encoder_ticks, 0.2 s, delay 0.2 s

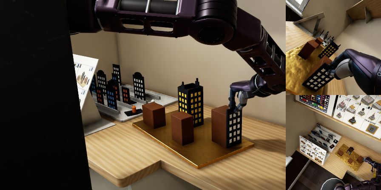R joints 94 131 -139 59 6 62 59, 50 -611 135, 36 -1 -93, 93 -3 36, 1, tips 13 31 104, 20 43 106, 5 45 105, -9 35 50, -18 34 45. Torso joints 769. Base. Camera -651 -8 486, 87 -39 -31, -43 -90 -8
3116,3534,466,2725,2117,2748,2715,1,13,31,104,20,43,106,5,45,105,-9,35,50,-18,34,45,769,0,0,2048

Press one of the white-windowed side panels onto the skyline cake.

3113,3533,470,2735,2118,2738,2716,0,13,32,104,20,42,106,5,44,105,-9,35,50,-18,34,45,769,0,0,2048
